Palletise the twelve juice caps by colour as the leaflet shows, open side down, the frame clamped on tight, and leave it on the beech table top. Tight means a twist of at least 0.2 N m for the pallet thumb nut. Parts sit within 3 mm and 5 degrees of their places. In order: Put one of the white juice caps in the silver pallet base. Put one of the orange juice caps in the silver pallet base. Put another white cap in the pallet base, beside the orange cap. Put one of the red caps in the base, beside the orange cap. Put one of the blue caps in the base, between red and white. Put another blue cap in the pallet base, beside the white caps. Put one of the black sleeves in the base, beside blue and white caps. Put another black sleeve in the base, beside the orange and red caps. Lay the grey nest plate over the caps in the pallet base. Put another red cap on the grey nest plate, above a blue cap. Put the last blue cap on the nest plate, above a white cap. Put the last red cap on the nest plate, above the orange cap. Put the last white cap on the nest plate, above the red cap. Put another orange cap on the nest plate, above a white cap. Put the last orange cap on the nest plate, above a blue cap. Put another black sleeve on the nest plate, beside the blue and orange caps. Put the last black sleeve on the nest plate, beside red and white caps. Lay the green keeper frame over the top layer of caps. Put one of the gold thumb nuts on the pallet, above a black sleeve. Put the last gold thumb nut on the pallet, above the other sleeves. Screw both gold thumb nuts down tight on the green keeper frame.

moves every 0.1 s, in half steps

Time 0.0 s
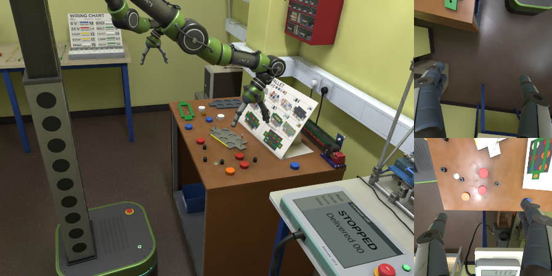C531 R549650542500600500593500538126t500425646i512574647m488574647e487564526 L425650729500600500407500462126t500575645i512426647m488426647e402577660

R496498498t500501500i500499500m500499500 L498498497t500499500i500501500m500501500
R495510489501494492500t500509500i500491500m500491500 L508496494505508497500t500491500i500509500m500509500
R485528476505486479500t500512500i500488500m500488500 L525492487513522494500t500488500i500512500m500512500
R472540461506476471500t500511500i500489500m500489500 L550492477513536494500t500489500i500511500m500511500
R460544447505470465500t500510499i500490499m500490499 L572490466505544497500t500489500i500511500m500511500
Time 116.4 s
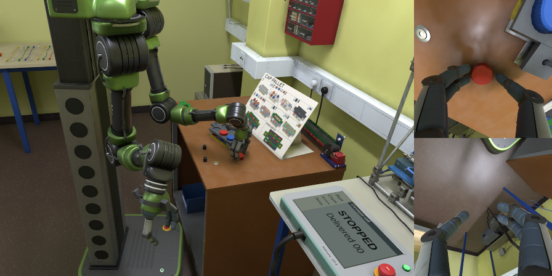C531 R474678417516599501553491584050t500466646i512533646m488533646e429659494 L544701560498600497562503579041t500530646i512472647m488471647e456659581

Lt500497499i500503499m500502499
Lt500490497i500509498m500508498
Lt500483494i500513496m500513496
Lt500478493i500518495m500517496
Lt500480493
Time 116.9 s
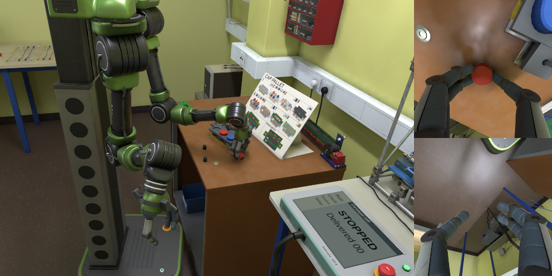C531 R474678417516599501553491584050t500466646i512533646m488533646e429659494 L544701560498600497562503579031t500524644i512476646m488476646e456659581

L498498501t500482494
L498496501t500483494i500516495
L498478501t500484495i500515496m500514496
L500450500t500485495i500514496m500513496
L509420491
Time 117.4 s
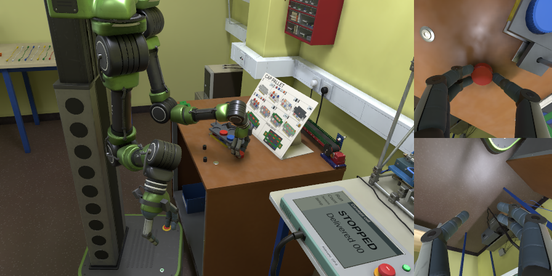C531 R474678417516599501553491584050t500466646i512533646m488533646e429659494 L544697560498600497562503579031t500524644i512476646m488476646e456659581

L523402474500502500500t500486495i500513496
L541396451m500512496
L559402434500504500500
L569418424
L570442423
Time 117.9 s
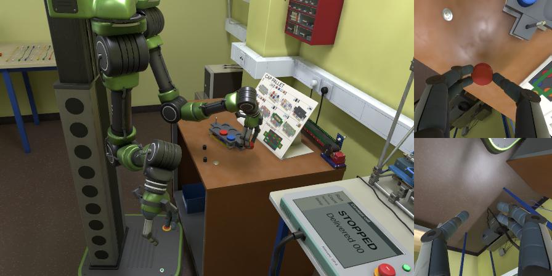C531 R474678417516599501553491584050t500466646i512533646m488533646e429659494 L554680550498600498563503578031t500524644i512476646m488476646e469655574

L557464435498502501500
L535482460
L516492481t500485495i500514496m500513496
hold
hold
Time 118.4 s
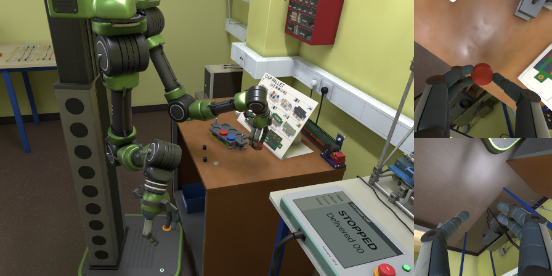C531 R474678417516599501553491584050t500466646i512533646m488533646e429659494 L560677543498600497563504577031t500524644i512476646m488476646e478650568

hold
hold
L498498501 B498504499
B496511496
B492519494
B489527491
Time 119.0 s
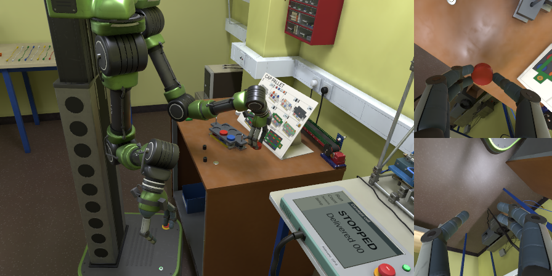C531 R472678420516599501554491583050t500466646i512533646m488533646e427659498 L559677545498600497564504577031t500524644i512476646m488476646e477650571

B486535489
B484542487
B481548485
B479553483
B477558481
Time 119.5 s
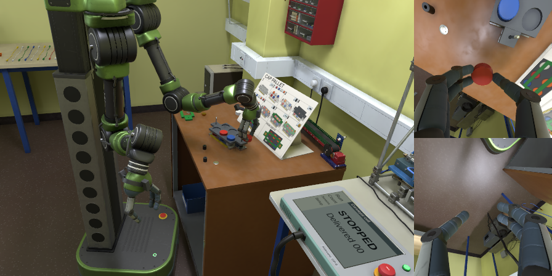C531 R457678440516599500558491581050t500466646i512533646m488533646e416659521 L550677561497600497568504573031t500524644i512476646m488476646e469650591

B476562480
B475565479
B474567479
B473568478
B473568478
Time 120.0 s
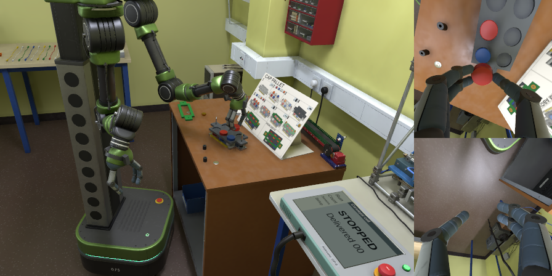C531 R436678472516599499564491576050t500466646i512533646m488533646e402659555 L538676586497600497573504568031t500524644i512476646m488476646e460650621

B474567478
B475565479
B476561480
B477557482
B479553483
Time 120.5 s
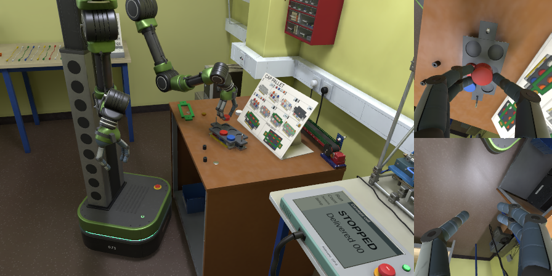C531 R418678505516599497570491571050t500466646i512533646m488533646e391659590 L529677610497600497578504562031t500524644i512476646m488476646e454650651

B481548485
B484542487
B486534489
B489527491
B492519494
